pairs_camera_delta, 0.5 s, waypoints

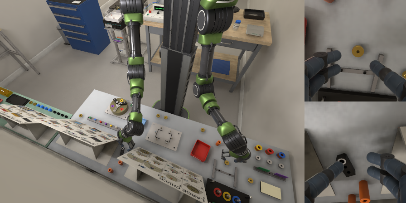R -169 290 928, -6 76 65, 93 29 -25, 33, tips 0 -26 145, 12 25 146, -12 25 146. L 444 325 822, 4 58 82, 94 27 -23, 42, tips 0 30 146, 12 -29 147, -12 -29 147. Base. Camera 1808, -4 -58 -81

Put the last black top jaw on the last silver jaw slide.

R: position x=-2 y=+12 z=+4 grip=-1 thumb thumb_x=+0 thumb_y=+0 thumb_z=+0 index index_x=+0 index_y=+0 index_z=+0 middle middle_x=+0 middle_y=+0 middle_z=+0 | L: position x=+0 y=+0 z=+0 grip=+1 thumb thumb_x=+0 thumb_y=+0 thumb_z=+0 index index_x=+0 index_y=+0 index_z=+0 middle middle_x=+0 middle_y=+0 middle_z=+0 | base forward=+0 left=+0 turn_left=+0.0
